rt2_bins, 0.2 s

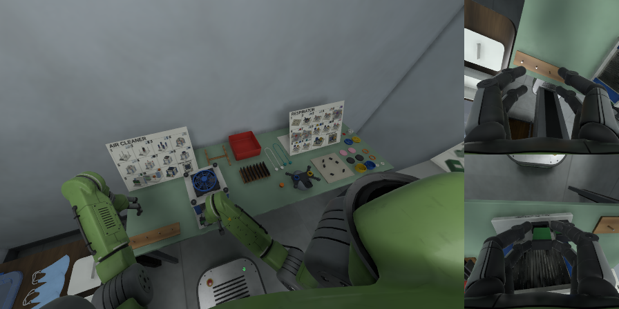R 359 -12 93, 15 10 -98, -9 99 9, 29, tips 18 -22 146, 18 23 147, -18 24 147, -18 -23 147. L 437 323 209, 0 0 -100, 37 -93 0, 51, tips 18 33 147, 18 -33 147, -18 -33 147, -18 33 146. Base. Head -17 52. Camera 105 -22 888, 59 -19 -78, -30 -95 0

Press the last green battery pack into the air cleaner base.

0 128 128 127 127 125 128 196 128 128 128 128 128 128 128 128 128 128 128 128 128 128 128 128 128 128 153 128 128 128 128 128 128 128 128 128 128 128 128 128 128 128 128 128
